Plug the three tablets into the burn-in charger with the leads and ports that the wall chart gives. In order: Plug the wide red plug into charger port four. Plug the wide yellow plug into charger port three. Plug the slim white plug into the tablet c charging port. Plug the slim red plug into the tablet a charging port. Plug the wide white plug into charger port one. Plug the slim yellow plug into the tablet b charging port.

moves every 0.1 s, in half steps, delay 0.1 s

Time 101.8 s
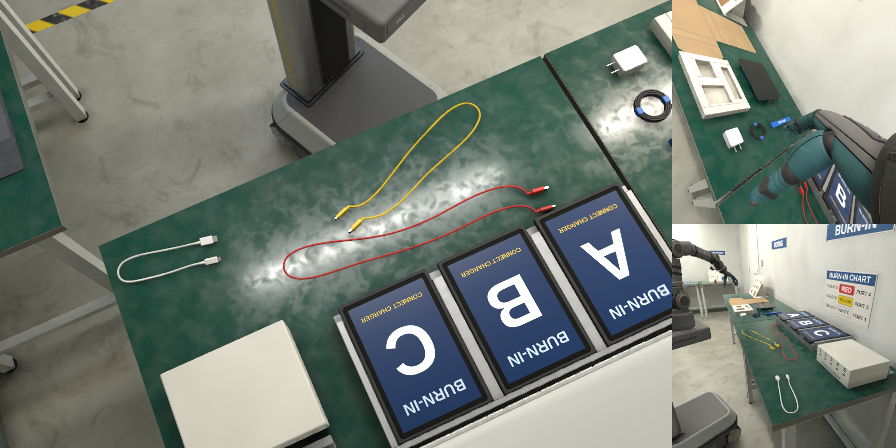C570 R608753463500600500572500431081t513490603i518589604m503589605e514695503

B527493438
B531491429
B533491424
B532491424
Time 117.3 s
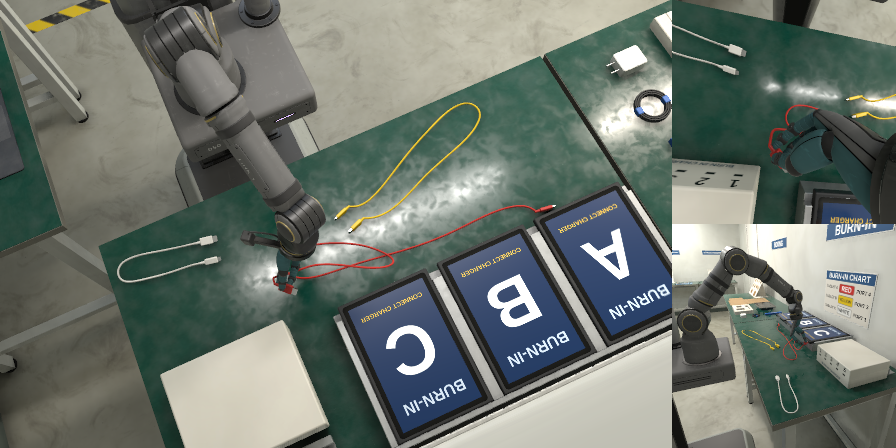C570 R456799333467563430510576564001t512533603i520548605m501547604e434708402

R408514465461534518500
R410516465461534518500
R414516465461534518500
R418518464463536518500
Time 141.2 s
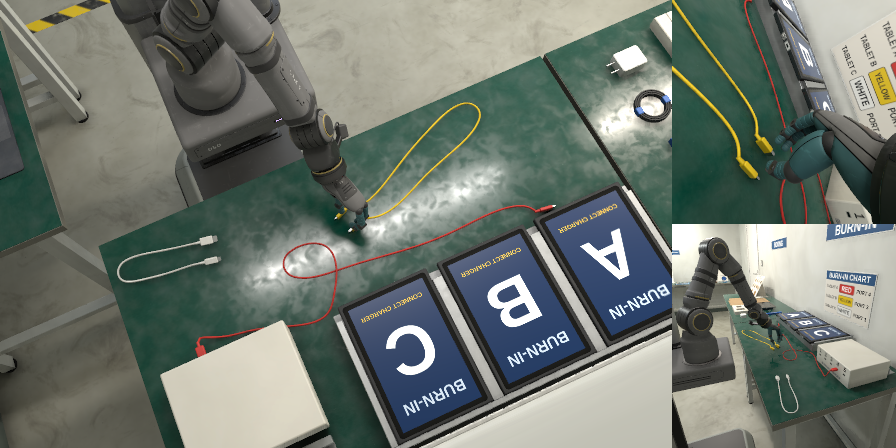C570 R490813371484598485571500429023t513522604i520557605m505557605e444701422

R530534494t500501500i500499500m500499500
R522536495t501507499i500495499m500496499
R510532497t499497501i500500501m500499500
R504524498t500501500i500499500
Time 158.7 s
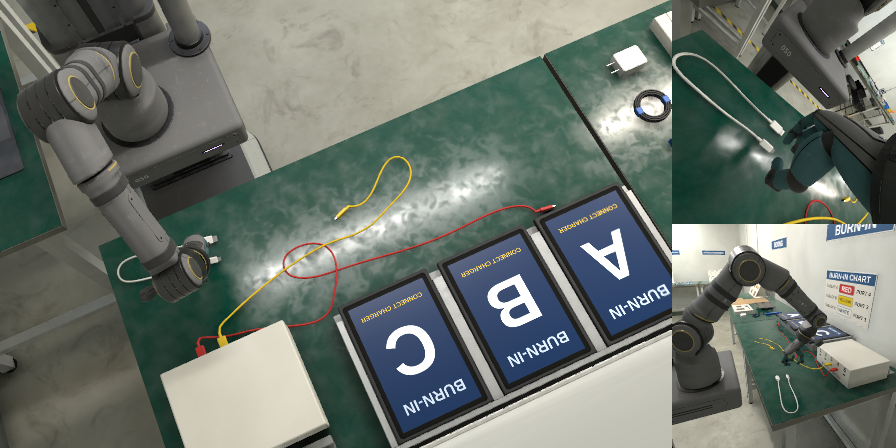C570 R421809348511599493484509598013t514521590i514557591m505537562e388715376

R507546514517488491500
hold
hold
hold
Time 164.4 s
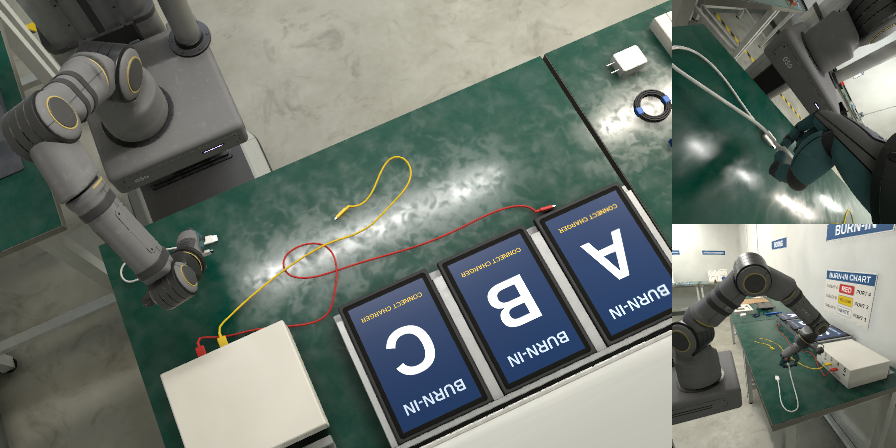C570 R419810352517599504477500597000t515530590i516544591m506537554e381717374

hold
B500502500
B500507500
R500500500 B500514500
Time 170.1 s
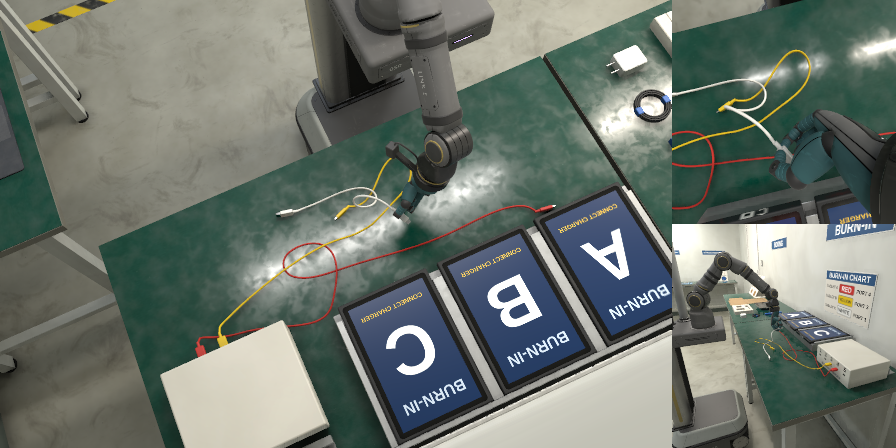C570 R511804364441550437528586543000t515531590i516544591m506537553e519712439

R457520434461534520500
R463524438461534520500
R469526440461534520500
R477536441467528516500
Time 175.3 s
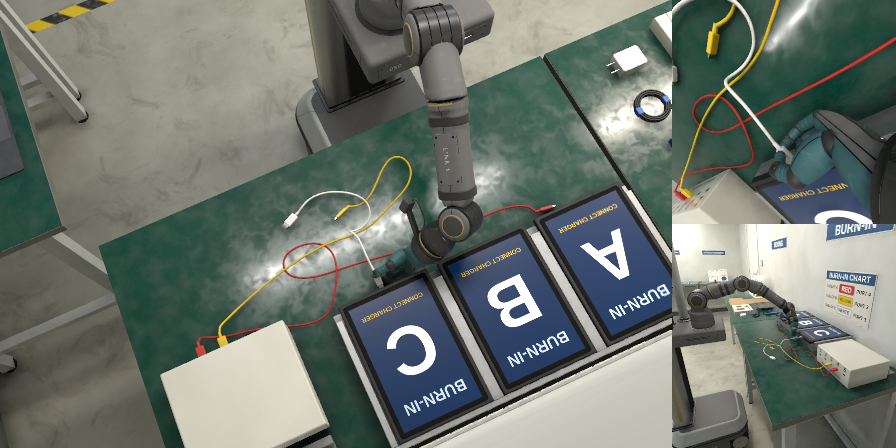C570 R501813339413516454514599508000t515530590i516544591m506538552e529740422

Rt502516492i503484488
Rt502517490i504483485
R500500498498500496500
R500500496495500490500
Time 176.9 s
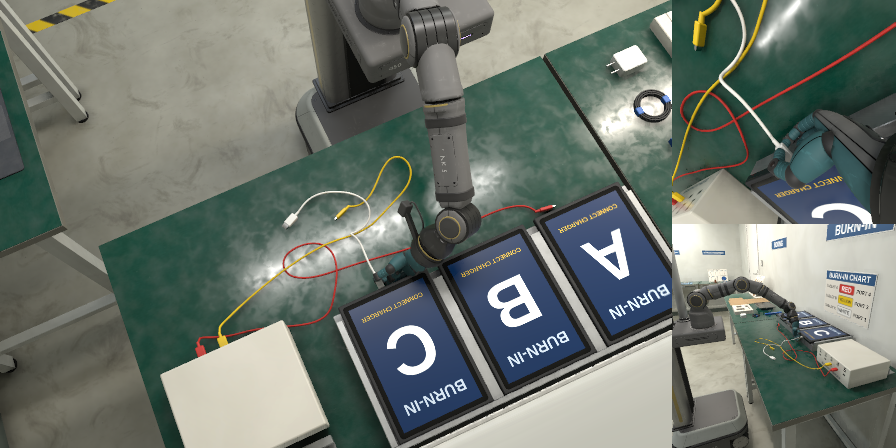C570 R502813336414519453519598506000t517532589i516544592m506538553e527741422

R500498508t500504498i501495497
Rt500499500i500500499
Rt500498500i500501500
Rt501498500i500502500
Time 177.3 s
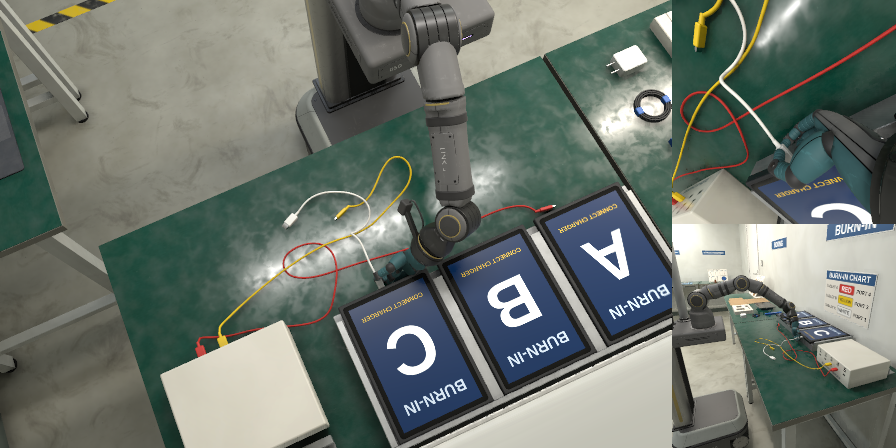C570 R502813337414519453519598505000t517530590i516546592m506538553e528739422

Rt501498500
Rt500494500i499507499m500499501
Rt498492501i499509499m500499504
Rt497494501i499507499m500500505
Rt498499500m500500505
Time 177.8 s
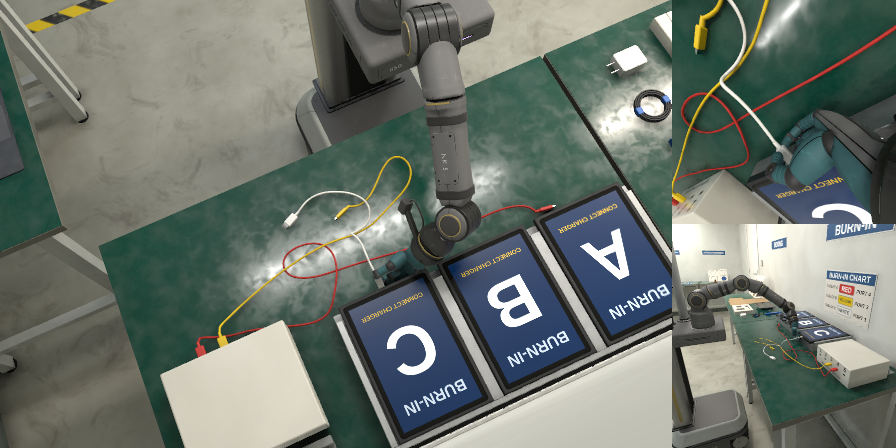C570 R502813337414519453519598505010t516523590i515553592m506537555e528739422

R502498502m500500505
R511494513
R523488523m499499503
R530480532
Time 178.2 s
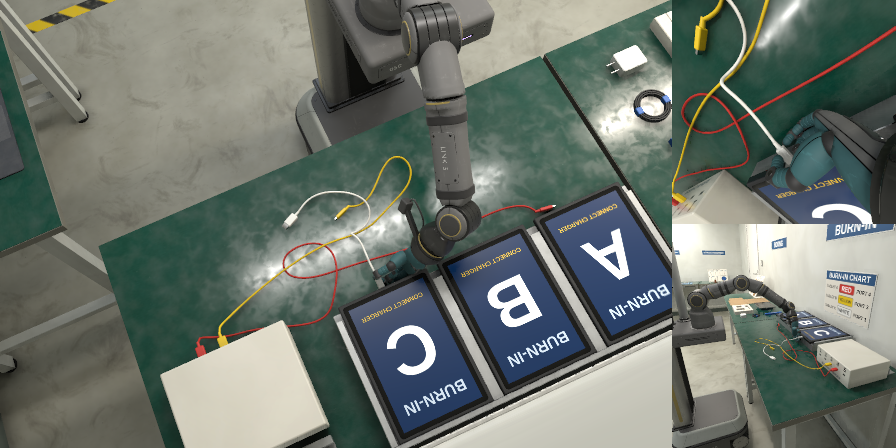C570 R503813338414519453519598505010t515524590i514555591m506537561e529738423

R530468536
R518450533m500500501
R506430530
R494416530
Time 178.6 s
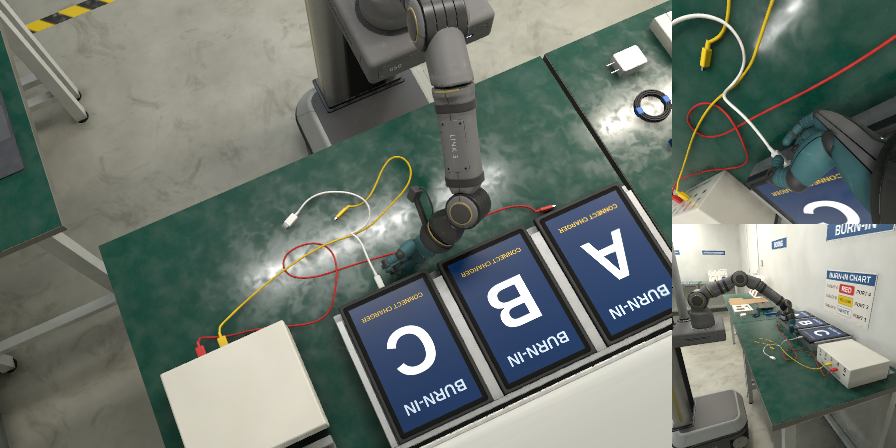C570 R507808343414519453519598505010t515524590i514555591m505536562e530730427

R491414528
R491434522
hold
hold
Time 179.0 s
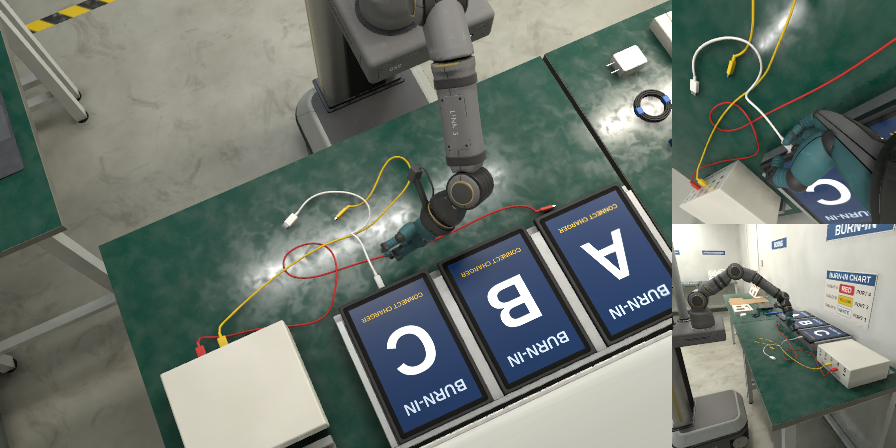C570 R506796347414519453519598505010t515524590i514555591m505537562e529722431

R498492500
R500496500
hold
hold
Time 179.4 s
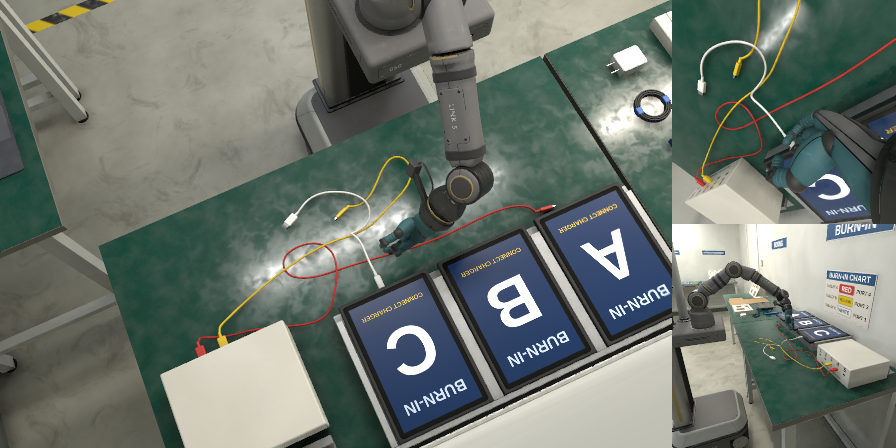C570 R506795347414519453519598505010t515524590i514555591m505537562e529721432

Rt510506502i499506503m500499504
Rt529518500i498525508m499507525
Rt539534491i504552499m498543543
Rt532545479i507555489m498581528
Rt510548471i506537486m500582504
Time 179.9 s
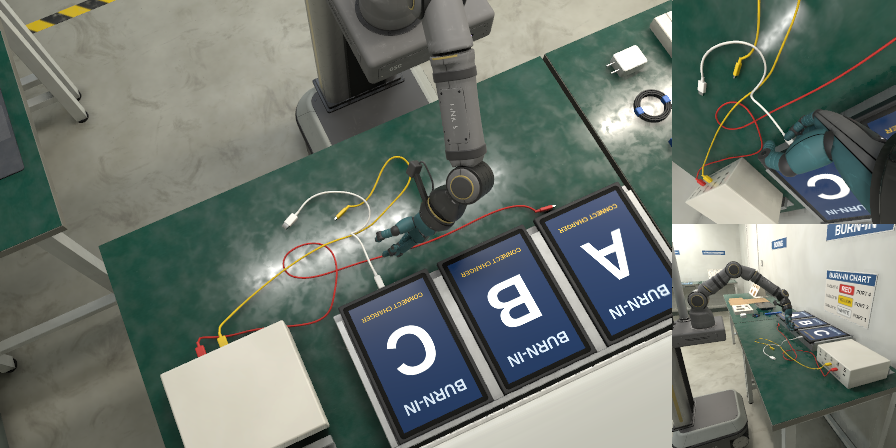C570 R506795347414519453519598505016t548544589i514591598m504554598e529721432

Rt493537475i506516490
Rt489521485i504505495
Rt493506497i503501500m500501499
Rt496495507i503493507m500459515
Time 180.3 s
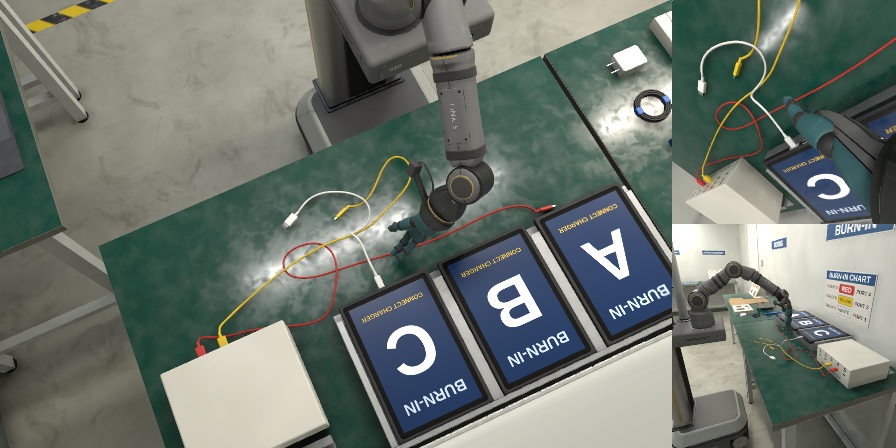C570 R506795347414519453519598505021t550586562i522617585m504623592e529721432

Rt492487514i502481515m500419497
Rt484482515i502477515m501418465
Rt482485510m501448451
Rt487491505i500490505
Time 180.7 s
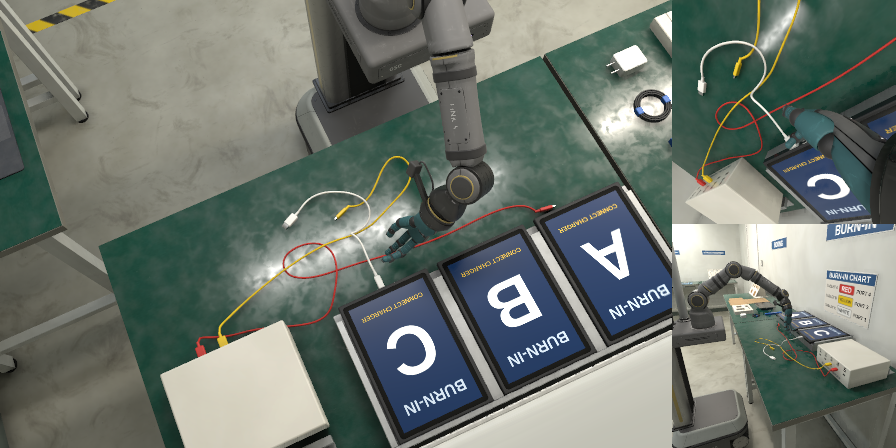C570 R506795347414519453519598505000t538573577i524598599m504539581e529721432

hold
Rt498497502m500500494
R500500502498502498500t499498500m500501495
R511500513497508490500
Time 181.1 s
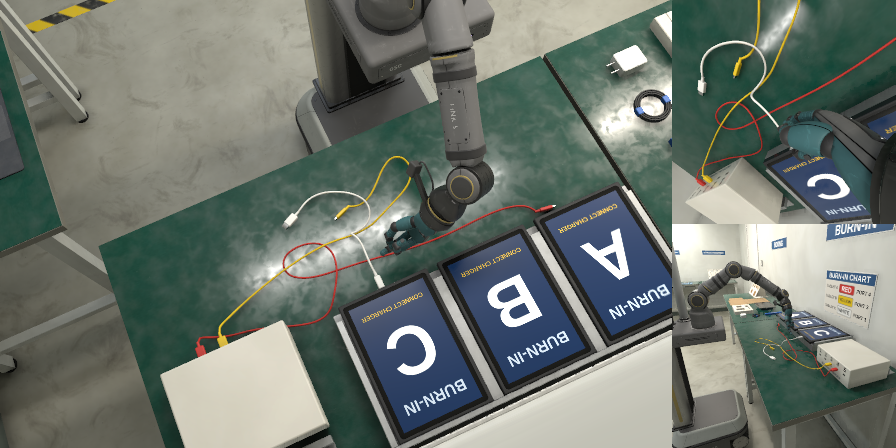C570 R506795347414519453519598505000t528567580i524592602m504533556e529721432

R523502523493518482500
R536502534492526472500
R542504538490532465500
R546504540490534463500
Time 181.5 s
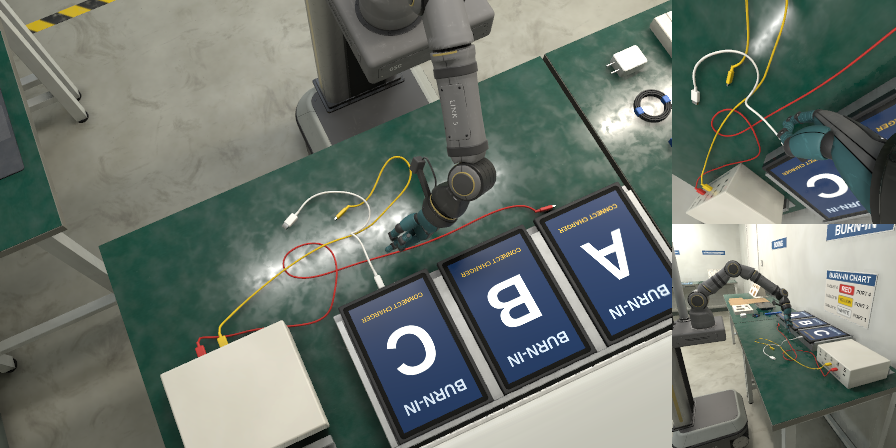C570 R509795351412525460528596500000t528565579i524592602m504534554e528719434

R550506543490536461500
R554506543488536461500
R558508543488536461500
R562508545488536461500
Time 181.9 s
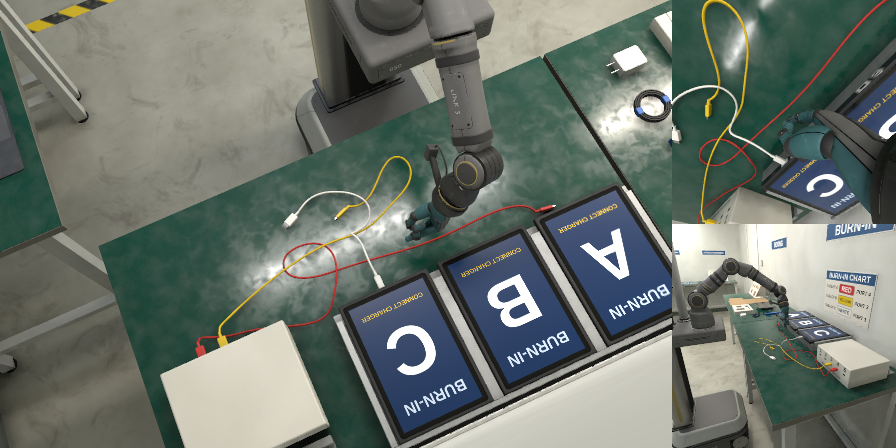C570 R516797357412541474545589487000t528565579i524592602m504534554e528715437

R566510546490536461500
R568510546490536461500
R572510544490536461500
R574512546488536461500
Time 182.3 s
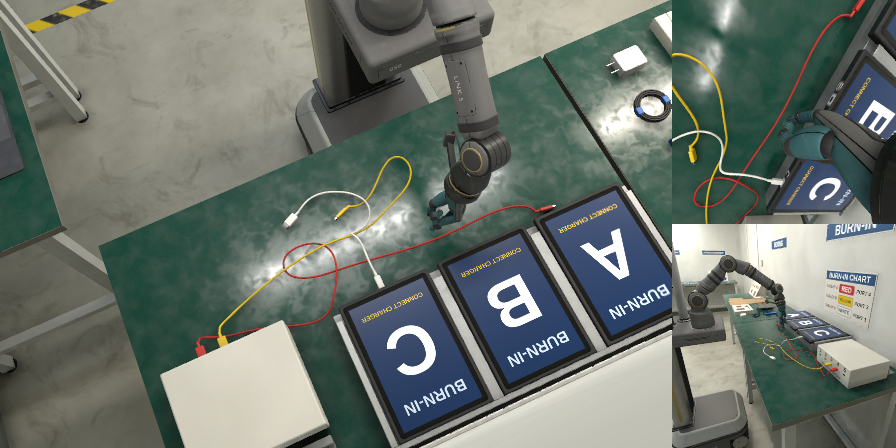C570 R526799364418556487557577473000t528565579i524592602m504534554e528712440

R574512546488536461500
R576512546488538461500
R576512546490536461500
R578512544490536461500
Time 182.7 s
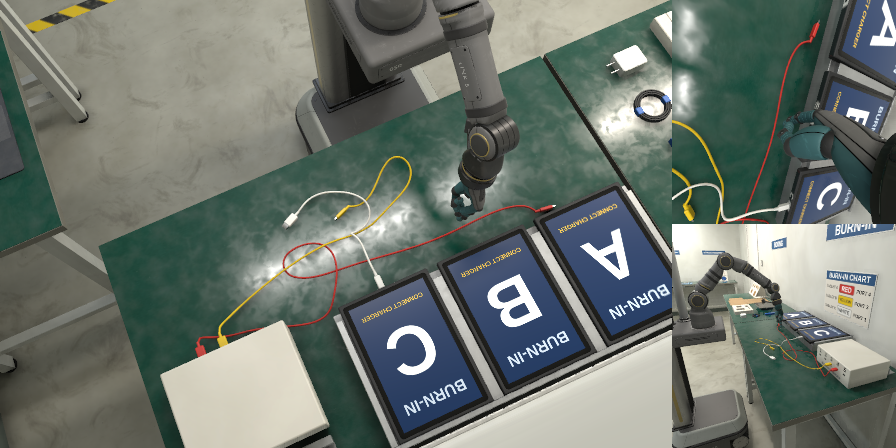C570 R538801372429571497565563457000t528565579i524592602m504534554e528709444

R580514544490536461500
R580514542488536461500
R578516540488536461500
R578516538488536461500
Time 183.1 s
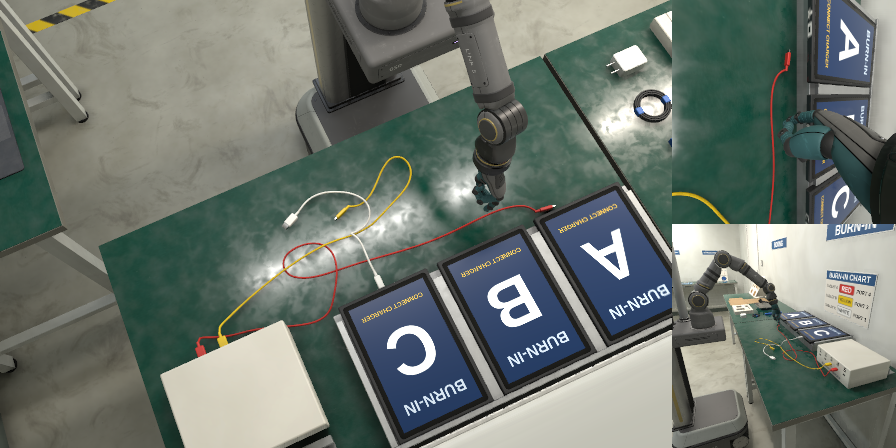C570 R550803378444583504566547442000t528565579i524592602m504534554e530707448

R576516536488536461500
R572516534488536461500
R569516530488536461500
R565516527488536459500
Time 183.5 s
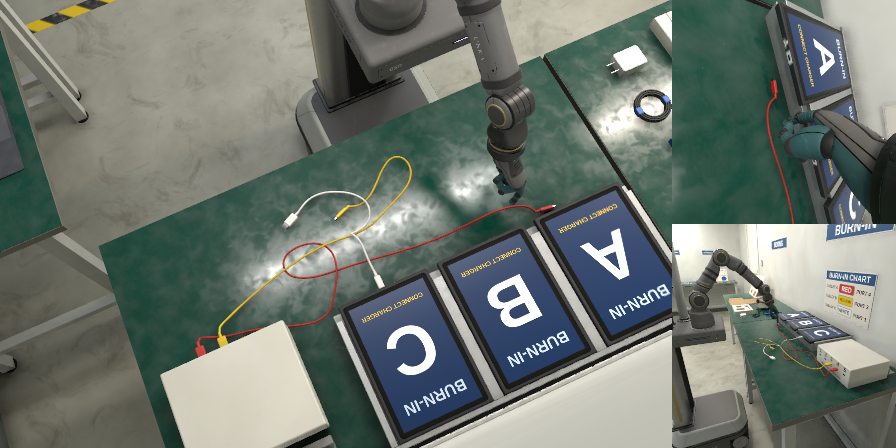C570 R562806384463592507561530427000t528565579i524592602m504534554e532705452

R561518523490536461500
R555520519490536461500
R549522515490534461500
R546528506490530465500
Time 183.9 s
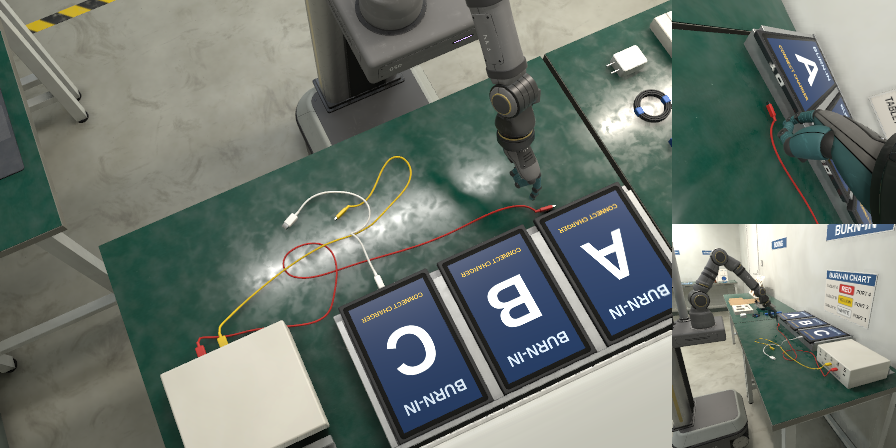C570 R572809387483598507551515415000t528565579i524592602m504534554e536705455

R540532500491524474500
R528528497493516482500
hold
R506506498
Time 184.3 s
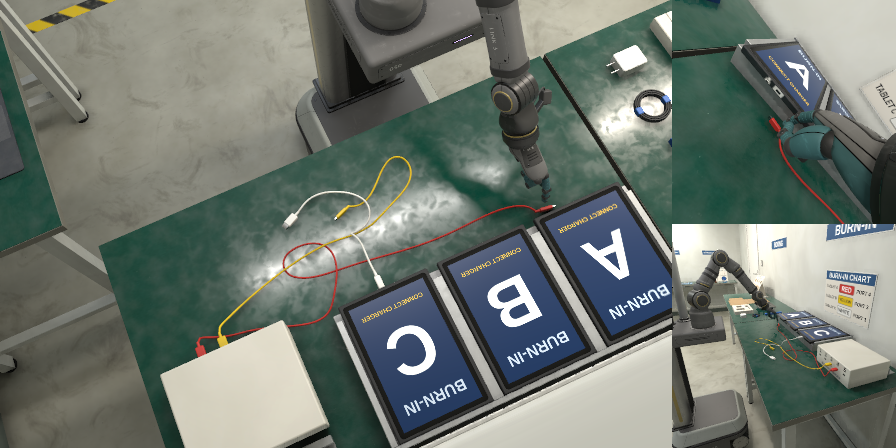C570 R578813388497600504541505409000t528565579i524592602m504534554e542708455

hold
hold
hold
R499512486
R497522474
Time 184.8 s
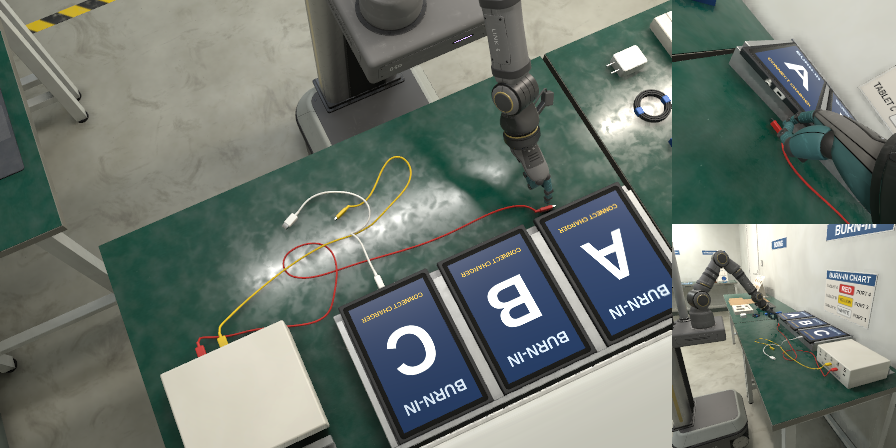C570 R578814388499600503541503409000t528565579i524592602m504534554e542708455

R497534472
R497536480
R499532488
R500526498
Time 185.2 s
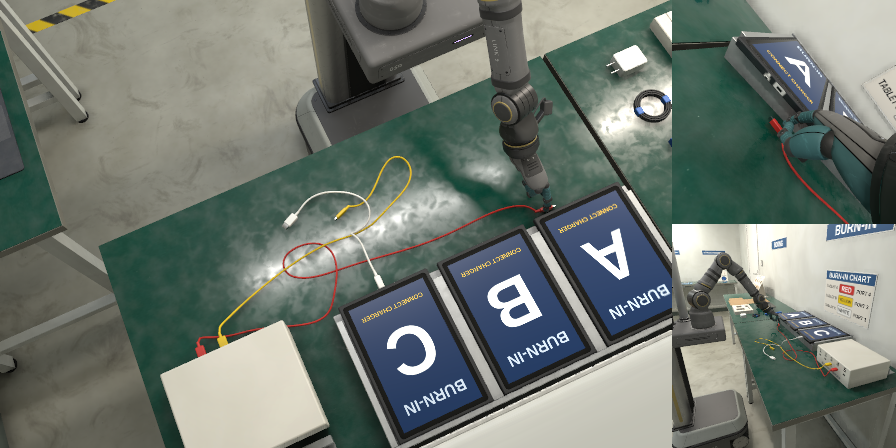C570 R578818384499600503541504409000t528565579i524592602m504534554e544711451

R496518508
R493510520
R486504533
R482500545
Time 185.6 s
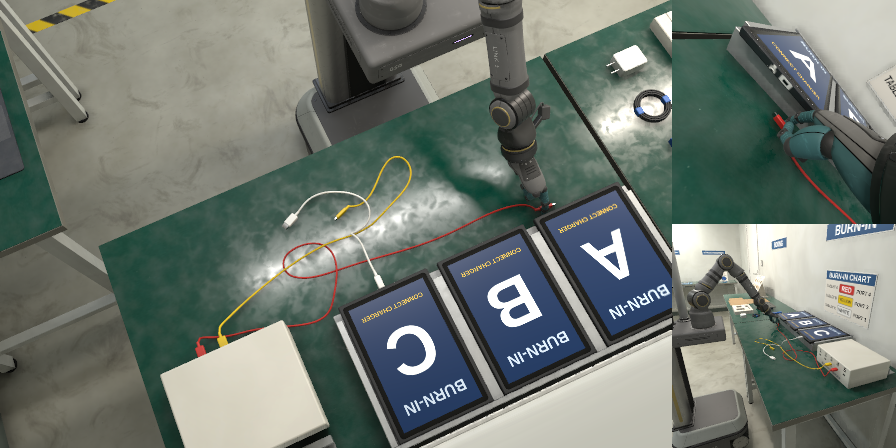C570 R578821385499600503541503409000t528565579i524592602m504534554e545712451

R477498555
R475498563
R477498565
R477496559
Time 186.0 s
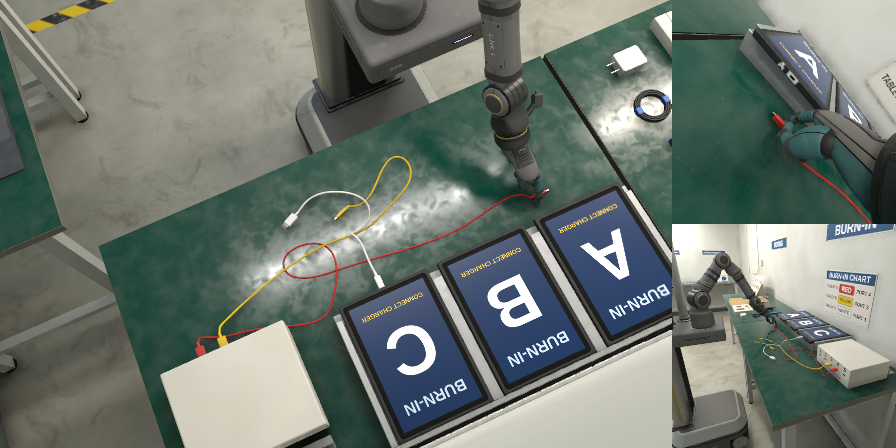C570 R575821393499600503541503409000t528565579i524592602m504534554e545709457

R486480539
R491460522
R496436508
R498424504
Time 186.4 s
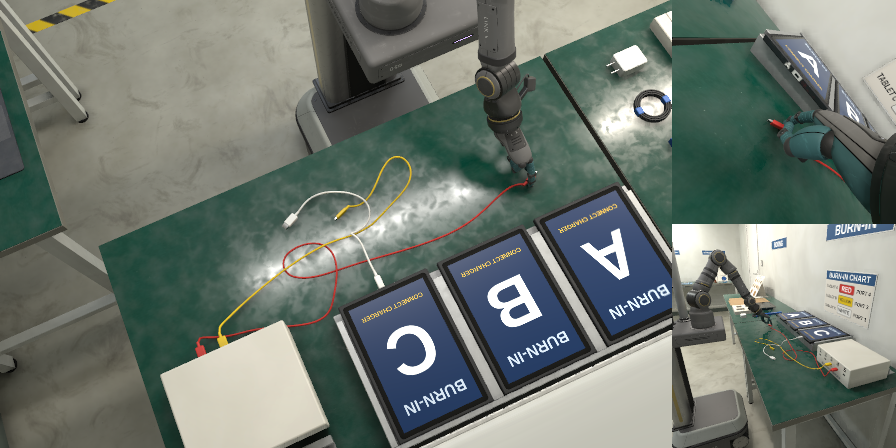C570 R573818399499600503541503409000t528565579i524592602m504534554e543705462

R498436502
R498460500502500500500
R498482500
hold
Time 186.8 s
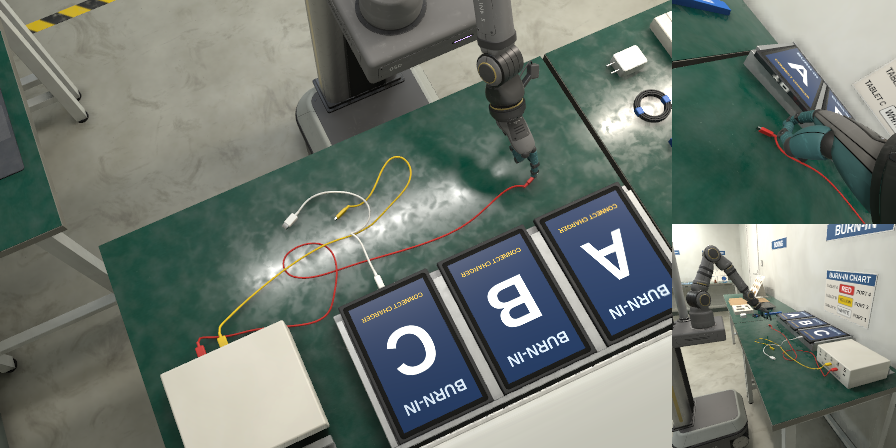C570 R572809400499600503541503409000t528565579i524592602m504534554e538701466

hold
hold
hold
Rt500495507m500499504
Rt498477520i498499501m500499519
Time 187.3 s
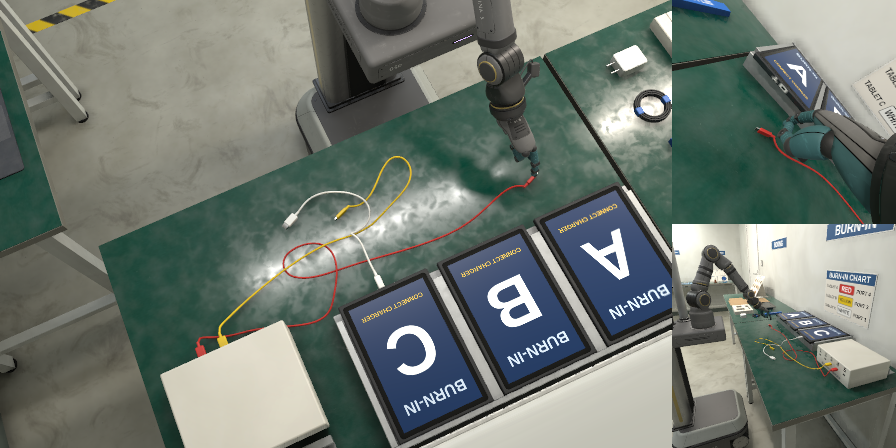C570 R572809400499600504541504409000t528565580i524592602m504534554e537701466

Rt492446527i497498502m500522545
Rt489436519i496497502m501550547
Rt488447508m501550533
Rt491466498m501536510
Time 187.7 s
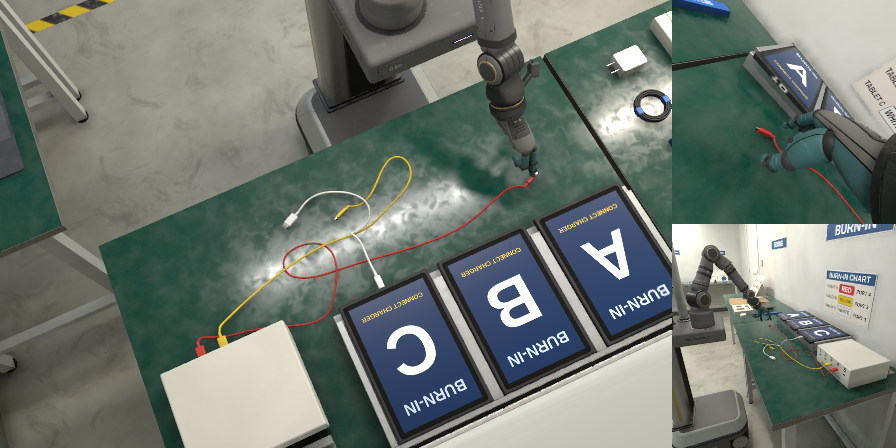C570 R572809400499600504541504409061t518507607i520590604m505570605e537701466

Rt494483496m501519500
Rm500510499
Rt499496499
hold
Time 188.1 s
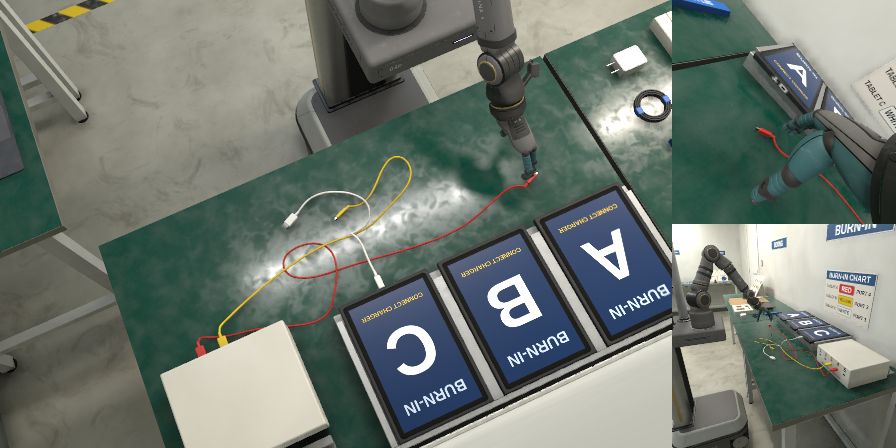C570 R572809400499600504541504409081t513489603i520589604m505589605e537701466

hold
R502496496508514496500t500504501i500497501m500498500
R502494494514526495500t500512501i500491501m500493500
R504492492521540491500t500516501i500486501m500487500
R505492490524546491500t500514500i500488500m500488500
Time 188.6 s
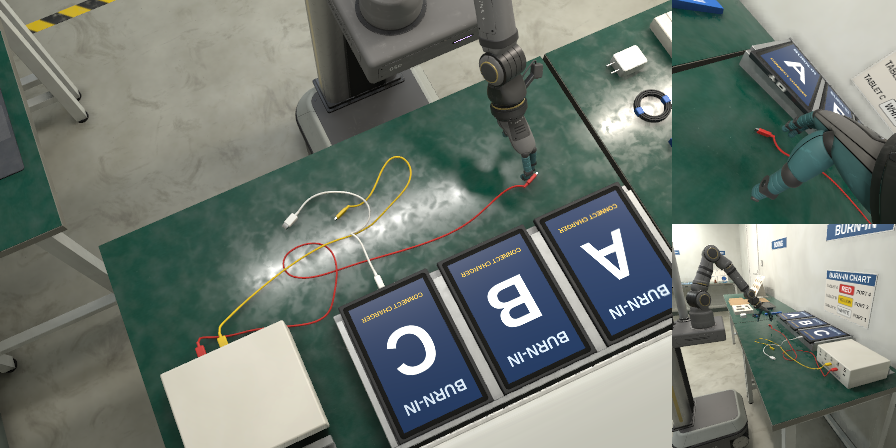C570 R573808399501600509532508406070t513499605i520580606m505583605e538701466

R504492492524548491500t500512500i500490500m500488500
R505492490524550491500t500513500i500489500m500488500
R505492490523550491500t500514500i500488500m500488500
R504490492523550491500t500512500i500489500m500488500
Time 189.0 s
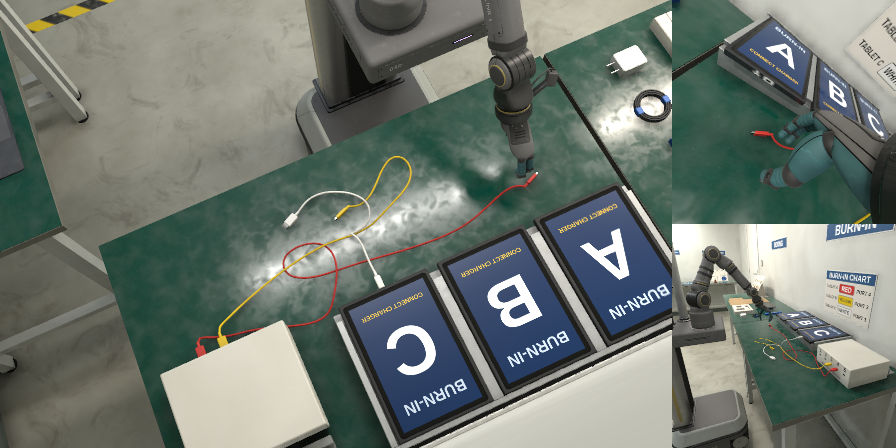C570 R574807399510598520508519402041t513514605i520567606m505568605e540702466

R504490492522552493500t500503500i500495500m500489500
R504490492522552493500t500502500i500494500m500495500
R506492492520552495500t500499500i500498500
R506492492520552495500t500506499i500495499m500498499
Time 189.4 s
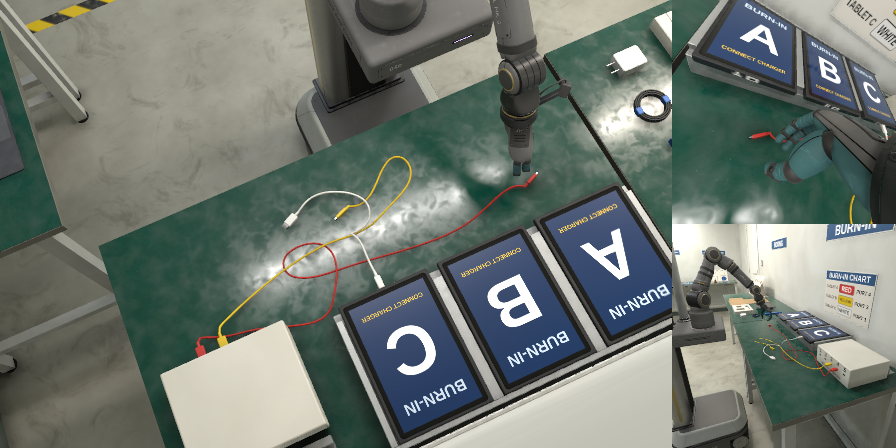C570 R575806398520594527483530406028t513519605i520559606m505559605e543704466

R506492492518552497500t500501500i500498500m500498500
R506492492518554497500t500505499i500496499m500497499
R506492492518554499500t501513496i499493498m500493498
R506492492518554499500t500503500i500498500m500499500
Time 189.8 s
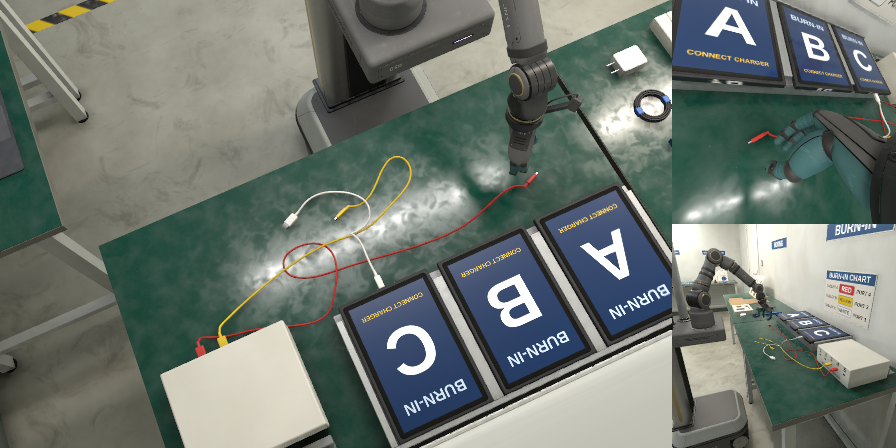C570 R576805397529591529460539417018t513525603i520555605m505556604e547706465

R506492492518552499500t500497501i500502501m500501501
R506494492516552501500
R506496492516554501500
R506496492516554503500
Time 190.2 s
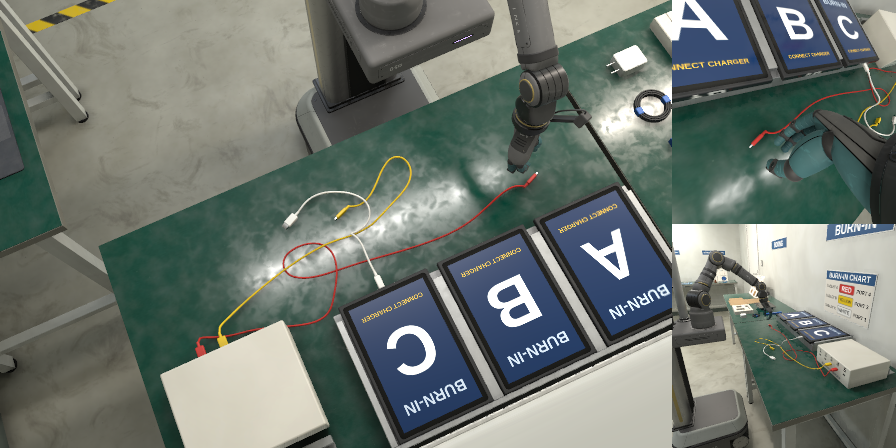C570 R578804396537589528439546435021t513522604i520556605m505557605e550709464

R506498494516554503500
R506496494516554505500
R506498494514554507500
R508498494514554507500
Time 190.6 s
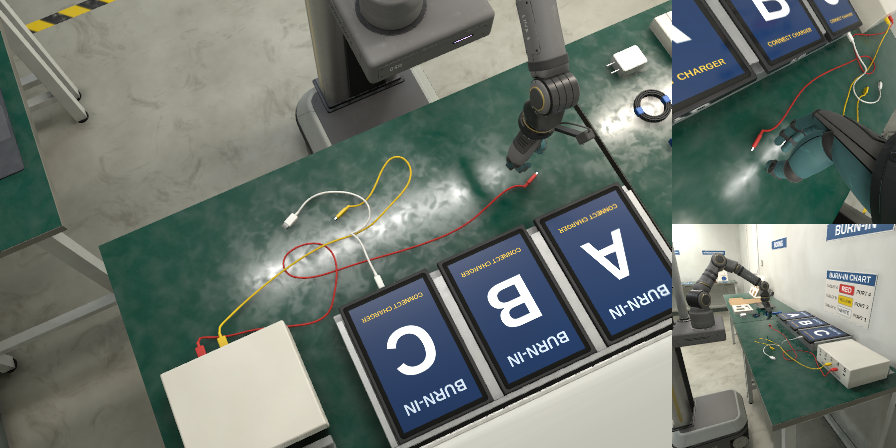C570 R579803395542587524423548458022t513522604i520557605m505557605e554713462

R510500495514554507500
R508502494514554509500
R508502494514554509500
R508502494513554511500
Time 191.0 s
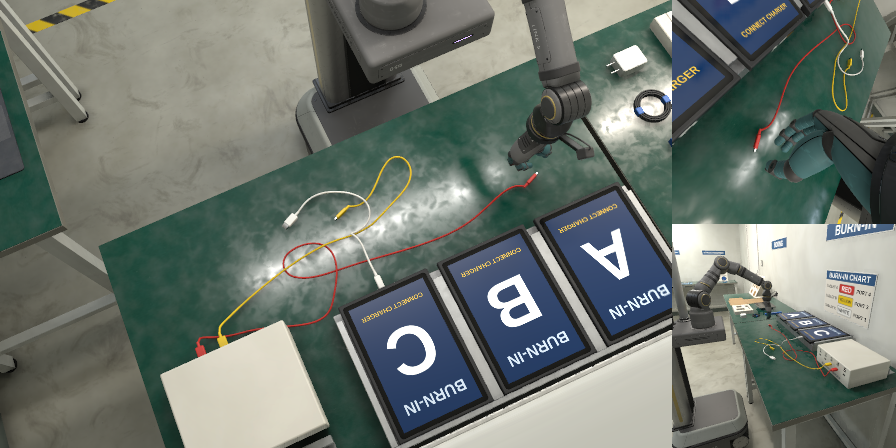C570 R580803394544588518413547485022t513522604i520557605m505557605e558717460

R508504494511554513500
R508504494513552513500
R508508494511552515500
R508508494513552515500
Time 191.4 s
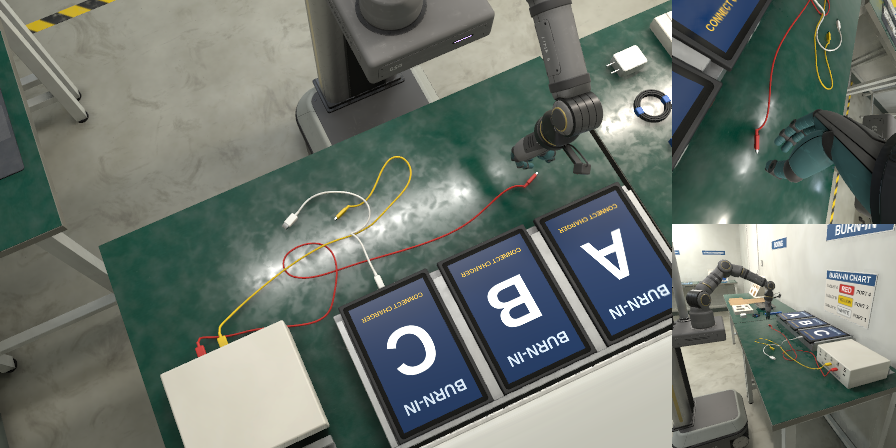C570 R582804393543590511410541512022t513522604i520557605m505557605e560723456

R508510494511552517500
R508512496513552517500
R508512496511552519500
R506514496511550521500
